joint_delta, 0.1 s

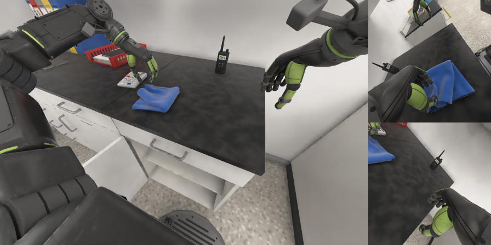R joints 115 34 -76 105 -92 87 -128, 450 -58 1015, 0 1 -100, 93 38 1, 62, tips 15 8 124, 21 85 126, 4 85 125, -13 86 122, -27 88 109. L joints -44 116 56 74 140 -87 -61, 459 378 967, -1 -1 -100, -32 95 -1, 31, tips 15 -24 124, 21 -70 125, 4 -70 125, -13 -70 122, -28 -73 109. Torso joints 223. Camera 95 36 1195, 64 30 -71, 42 -91 0

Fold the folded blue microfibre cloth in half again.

R499500499499499500499500t500500500i500500500m500500500r500500500l500500500 L544465490569470521575500t500500500i500500500m500500500r500499500l500499500
